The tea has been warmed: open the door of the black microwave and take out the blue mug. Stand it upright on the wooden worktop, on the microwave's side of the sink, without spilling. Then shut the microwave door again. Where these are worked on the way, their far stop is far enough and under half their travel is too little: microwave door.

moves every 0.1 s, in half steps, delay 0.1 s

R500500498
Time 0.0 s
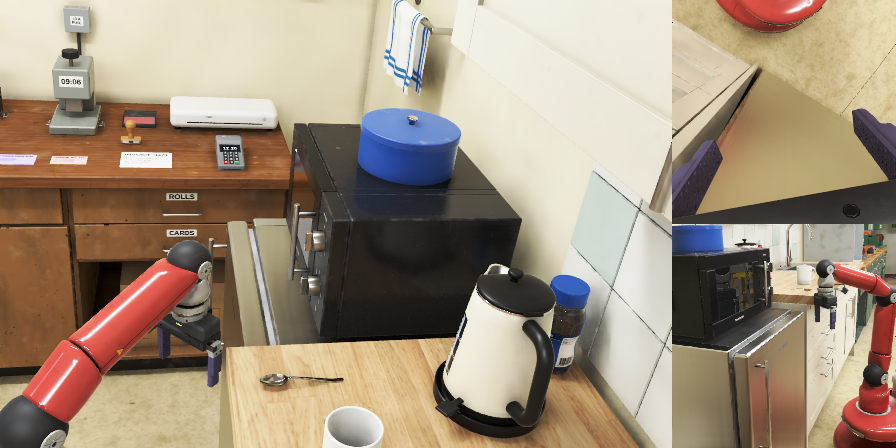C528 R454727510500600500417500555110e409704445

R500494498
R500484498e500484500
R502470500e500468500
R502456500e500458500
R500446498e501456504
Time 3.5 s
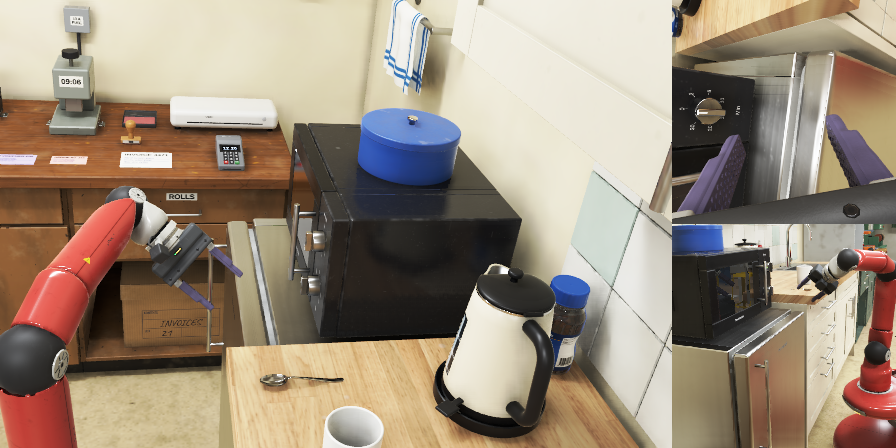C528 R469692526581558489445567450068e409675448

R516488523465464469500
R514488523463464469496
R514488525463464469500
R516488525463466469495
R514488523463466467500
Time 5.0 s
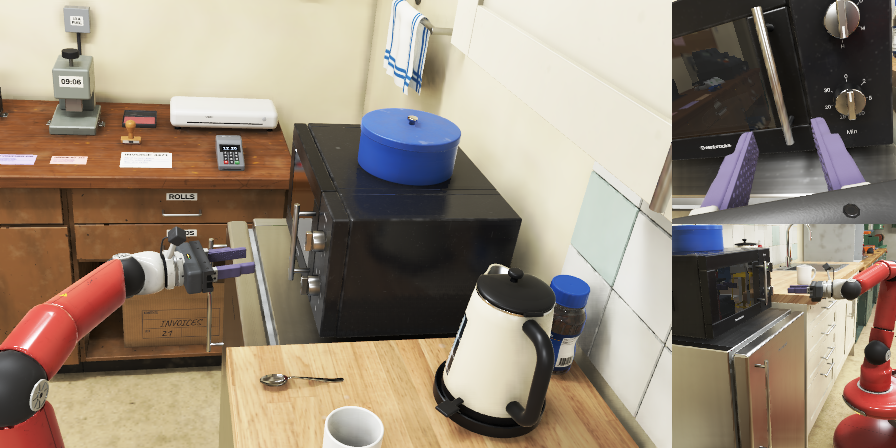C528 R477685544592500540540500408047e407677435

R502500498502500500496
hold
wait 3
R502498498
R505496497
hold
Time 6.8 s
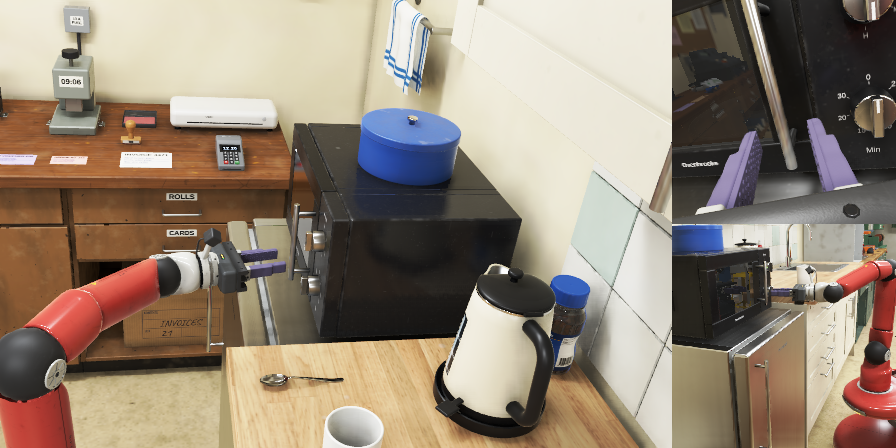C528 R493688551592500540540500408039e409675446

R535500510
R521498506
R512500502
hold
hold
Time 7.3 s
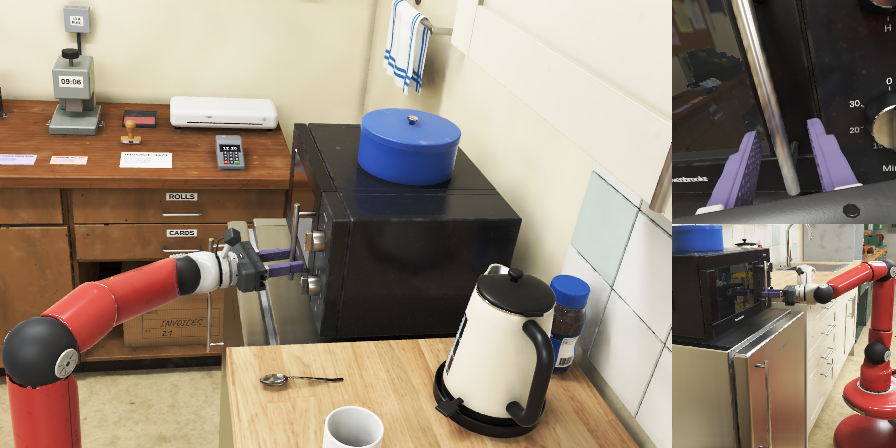C528 R500689554592500540540500408039e412674452

R499498496500500500461
hold
R500498498
hold
hold
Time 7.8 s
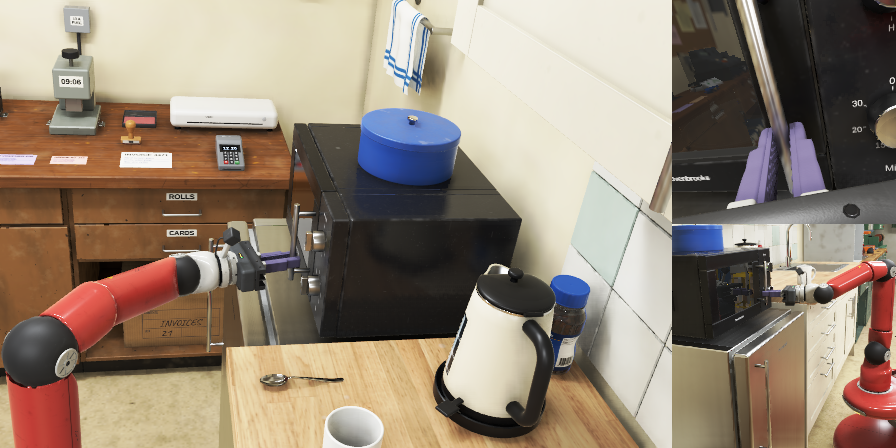C528 R500689555592500540540500408011e412674452

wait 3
R491498492
R475498494
R448498493
R419498496
R400498503500496500500
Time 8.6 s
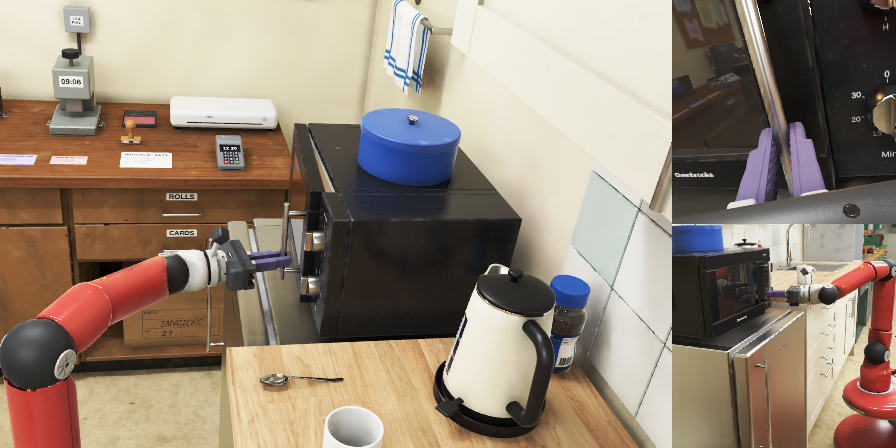C528 R493689554592500539539500408012e411675451

R394498512
R391498521500496500500
R391498530
R393498540
R396498549500496500500
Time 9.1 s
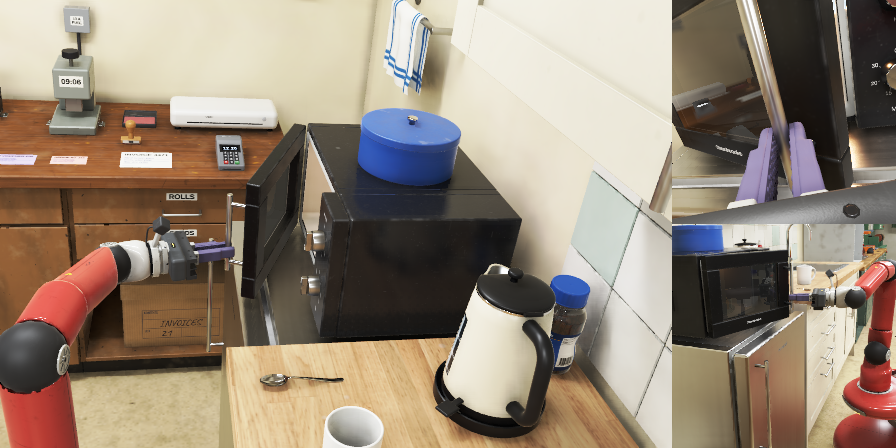C528 R464689560592500539539500408011e409675449

R400498558
R407498565500494500500
R414498574
R419498581
R426498586
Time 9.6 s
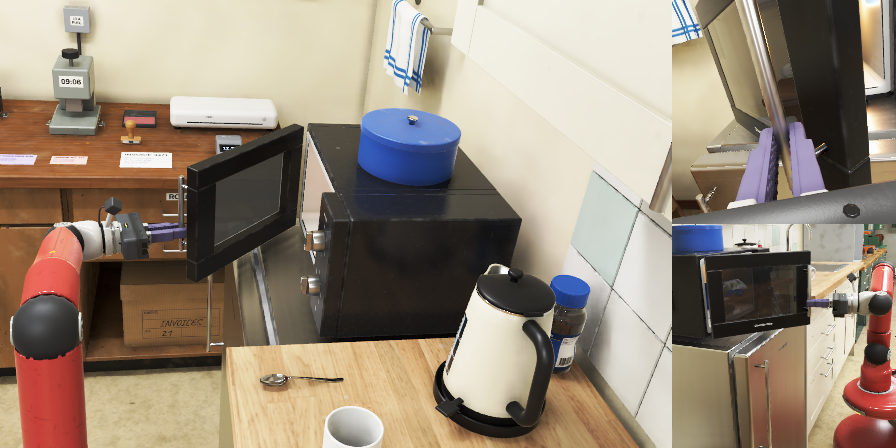C528 R439689575592500540540500408011e409675467

R431498591500494500500
R440498597e476532599
R446498600
R455498604
R461498607500494498500
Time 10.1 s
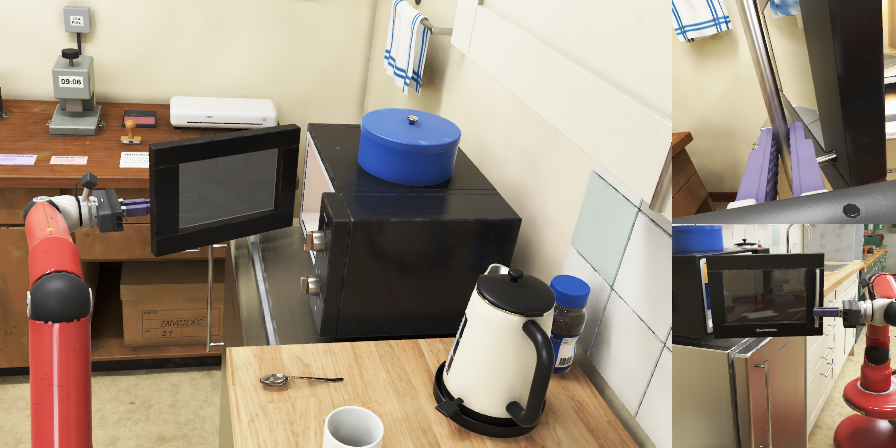C528 R421689600591501540540500409012e404683494

R472498603
R479496598
R487496583
R495496564
R499496542
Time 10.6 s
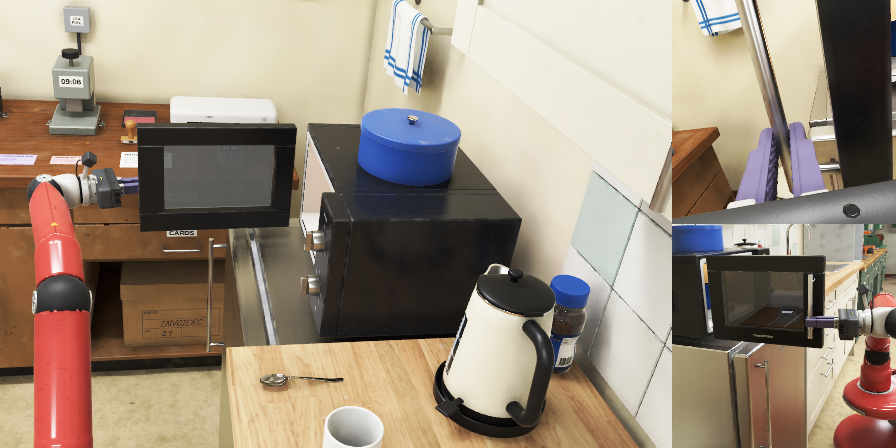C528 R414689625591500542542500409012e395701519

R501496529500496500514
hold
R502496502
hold
hold
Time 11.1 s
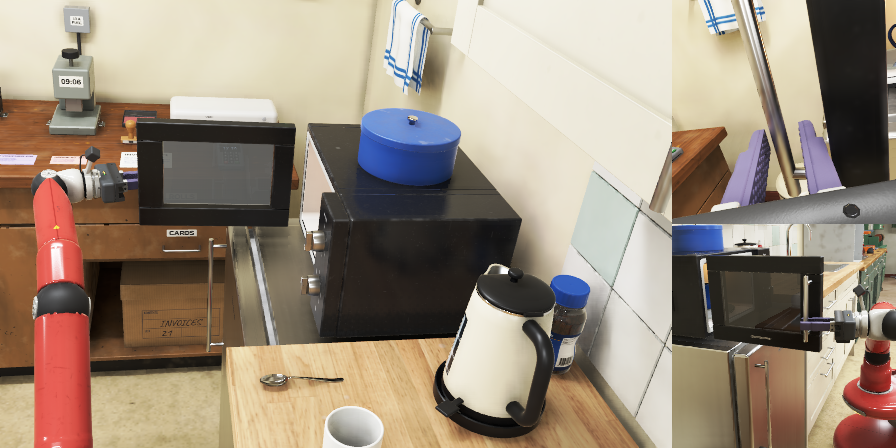C528 R414688630590500543543500410026e392710526

hold
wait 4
R499498496
hold
hold
hold
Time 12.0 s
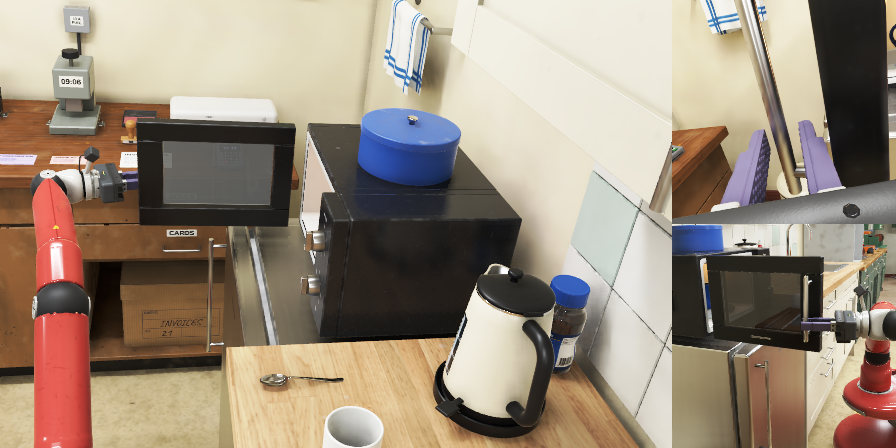C528 R414689630590500543543500410026e392710526

R490498490
R473498483
R452496473
R438496463
R432490445
R440484428500504500500
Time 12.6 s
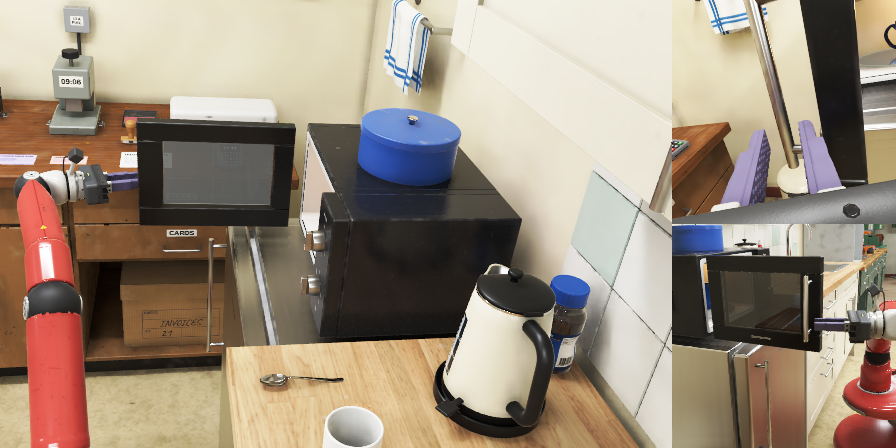C528 R404688626590500543543500410026e388708523

R468476407502508500500
R497474392500510500500e526434432
R535472384500510500500
R564478389500510502504
R590484406500508502500
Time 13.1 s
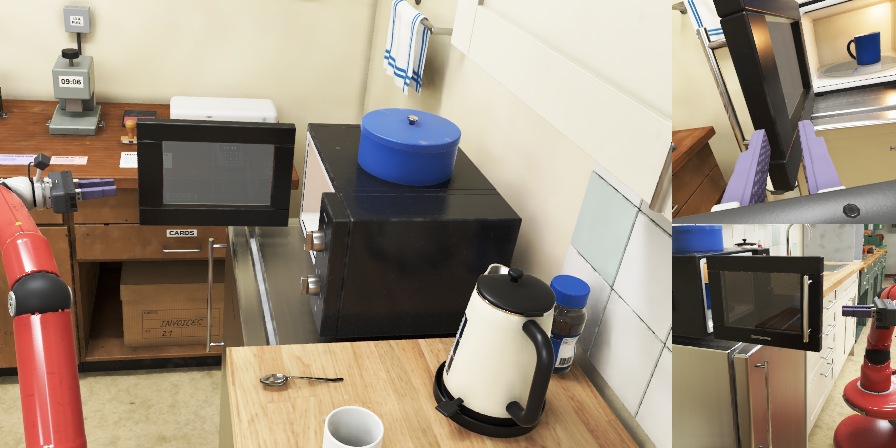C528 R399683601592499538538500408026e392691506

R607490425500506502517
R618496444
R621498456500504500511
R626500467
R628502474500502502512
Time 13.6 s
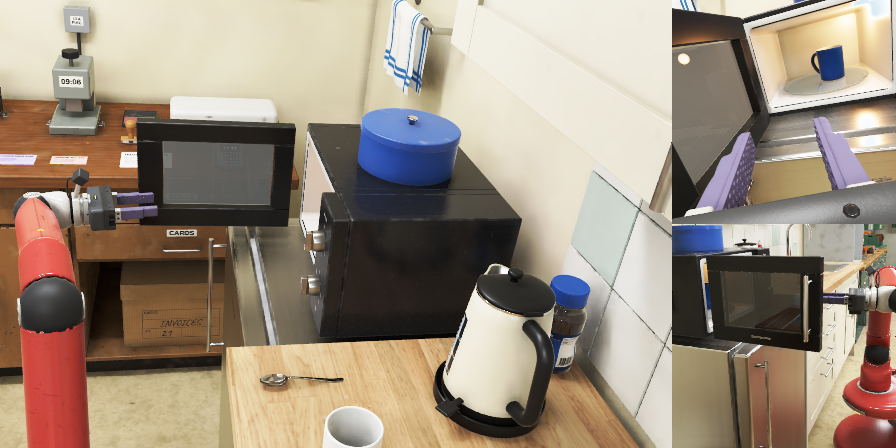C528 R427681583594499534534500406054e405679482

R628504478500500502500
R625506483500500500511
R626504488
R630504490500500500511
R631502493
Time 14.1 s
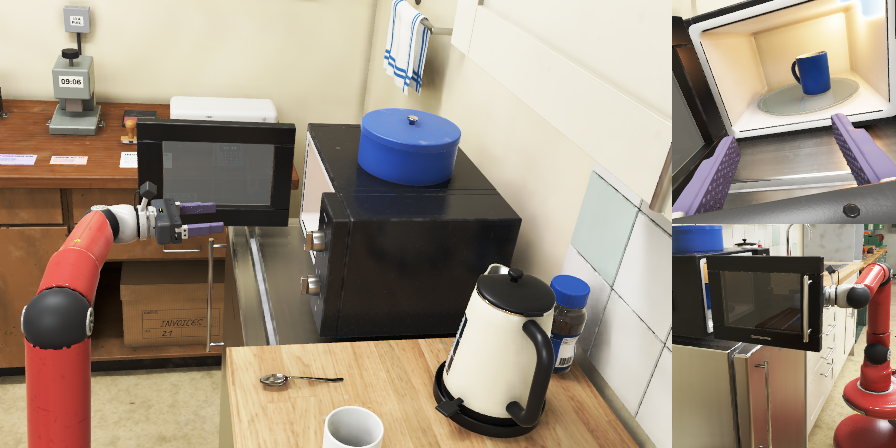C528 R465683578594500533533500406084e412676472

R631502497500498500508
R628502500
R626500502
R621498505500500500500
R616498508
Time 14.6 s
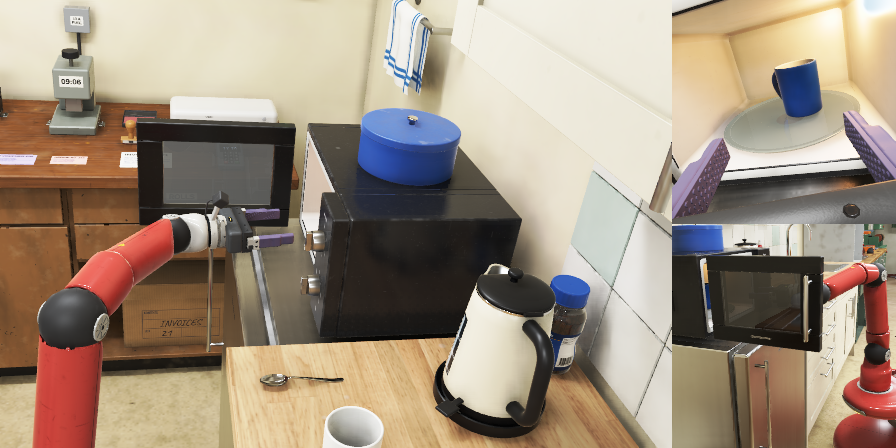C528 R496684578594500533533500406096e417676475

R606498511
R591498512
R565496510
R539496507
R518496503
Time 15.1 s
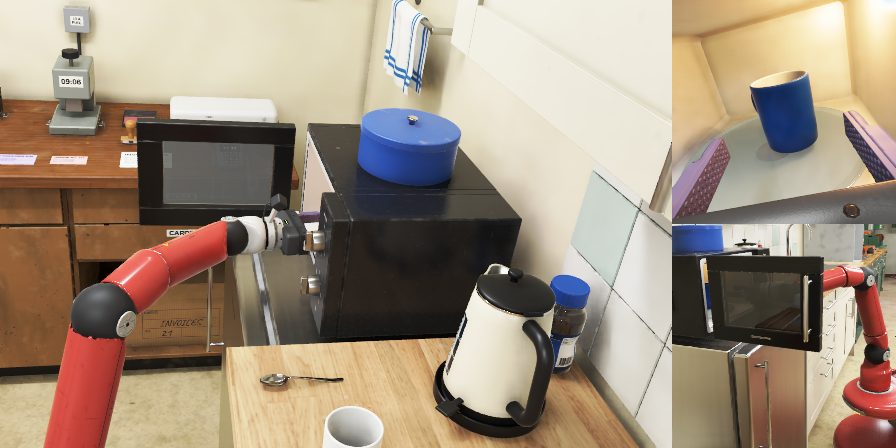C528 R522684581594500533533500406096e425680485

hold
hold
hold
R512502502
R527506509
R546514516
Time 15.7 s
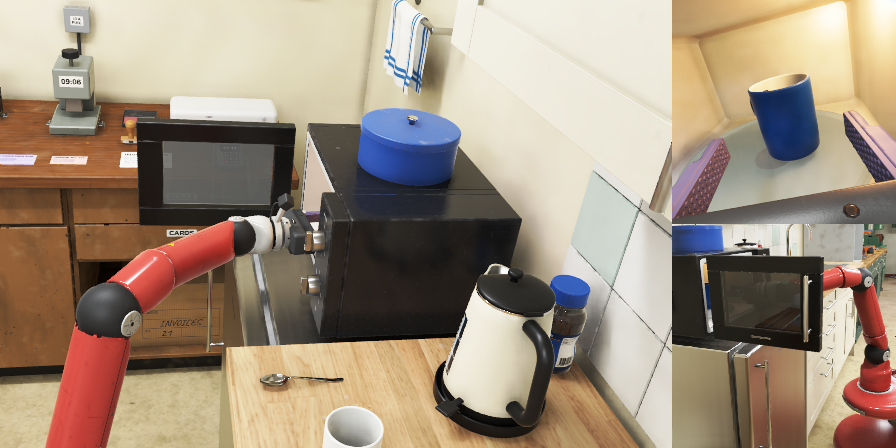C528 R525684582594500533533500406096e427681486

R559516521
R565514522
R566508520
R558502518
R552500515
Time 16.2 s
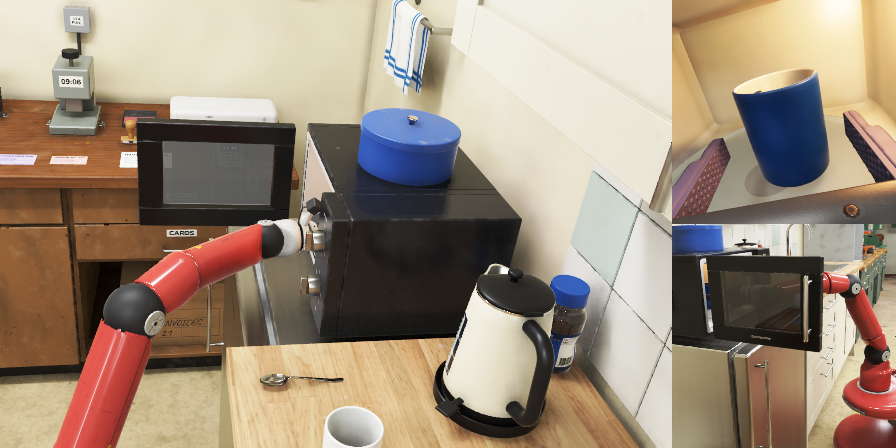C528 R541688589594500533533500406096e437689498

R541498511
R529496507
R514496502
hold
hold
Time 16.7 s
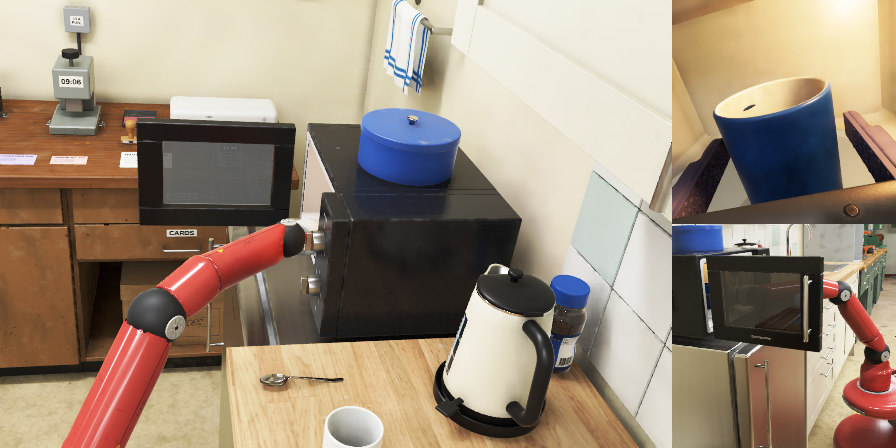C528 R549688591594500533533500406096e442692502

R498498498500500500460
R500498498500500500460
R500498498500500500460
R500498498500500500490
R498498498500500500490
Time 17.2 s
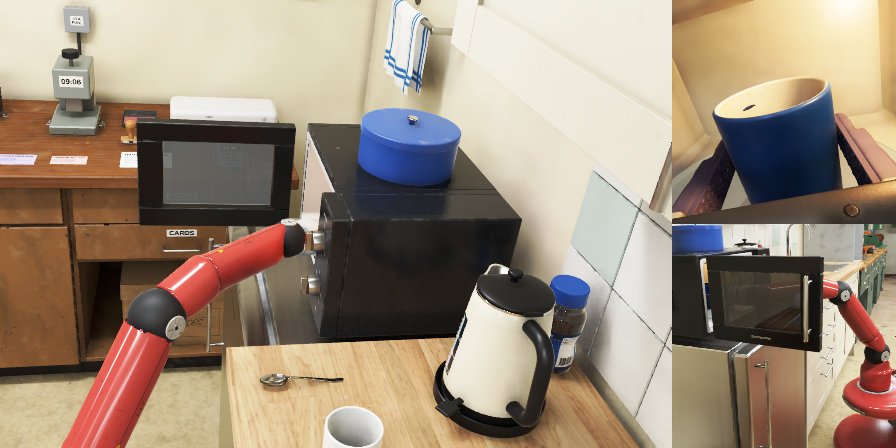C528 R549688591594500533533500406078e442692502

R497490495500500500490
R493482495
R489474492
R487474492
R491482494
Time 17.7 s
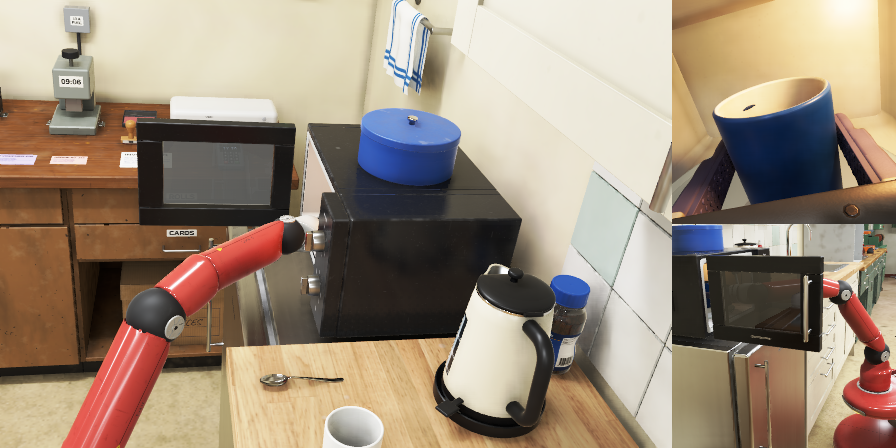C528 R548685591594501533533499406078e441692501

R497490495
R501494496502500498500
hold
hold
R491496494
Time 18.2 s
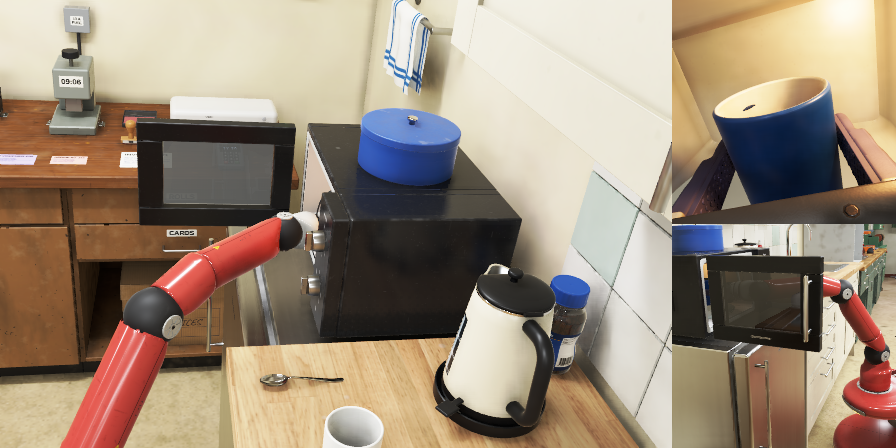C528 R547683591594500533533500406078e440691500

R479496490
R460494485
R441494479500502500500
R419492474
R406492467500504500500
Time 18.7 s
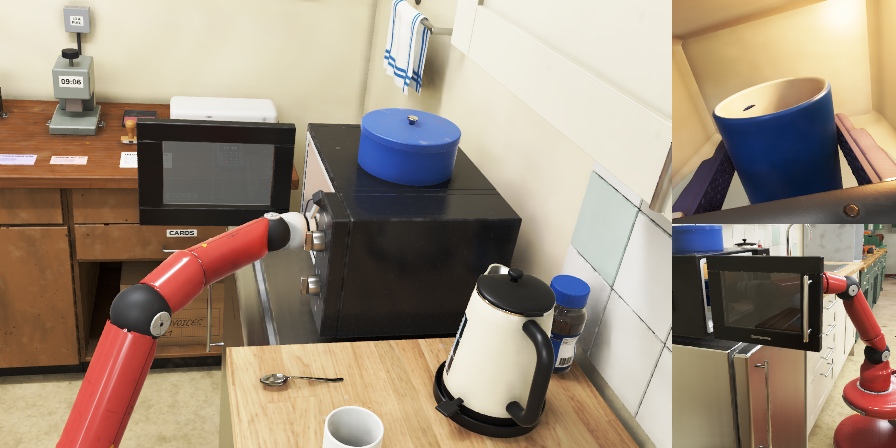C528 R537683587595500533533500405078e432685493

R397492460
R397492453502504500500
R400490448502504500500
R403488442500504500500
R409488431500506500500
